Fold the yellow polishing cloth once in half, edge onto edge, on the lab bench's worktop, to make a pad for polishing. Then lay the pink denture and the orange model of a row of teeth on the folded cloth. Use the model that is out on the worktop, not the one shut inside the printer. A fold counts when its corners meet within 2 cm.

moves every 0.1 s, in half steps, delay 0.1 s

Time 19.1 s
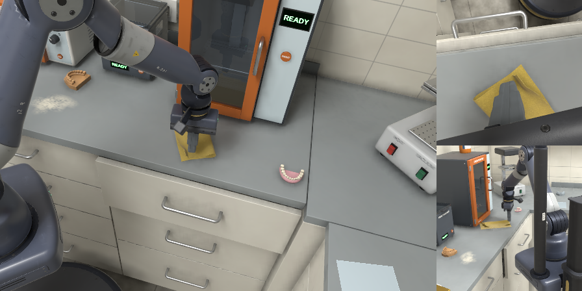C545 R502667407500600500400500504000e448554372

R494518508500464500500
R484514500500478500500
R478510496
R480510493502496499500
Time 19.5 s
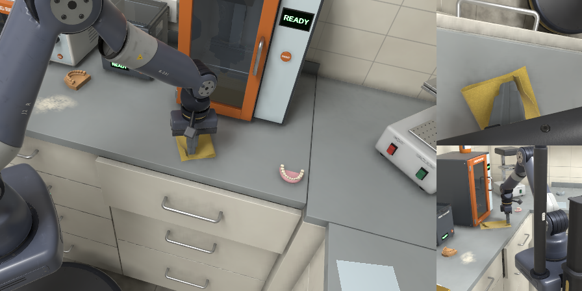C545 R501671408500600500402500478000e449556374

R482512494
R486512495500500500500
R493508498
hold
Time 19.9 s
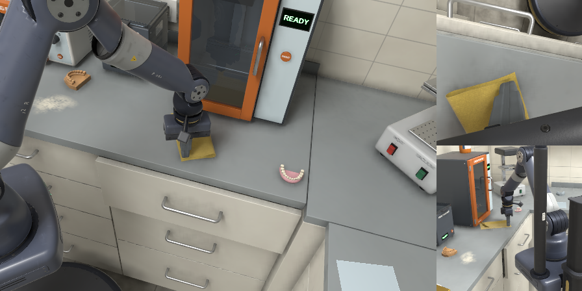C545 R498674408500600500403500476000e449555374

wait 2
R498476501
R498454509504502501500
R499452542514502505500
R500464577524500506500
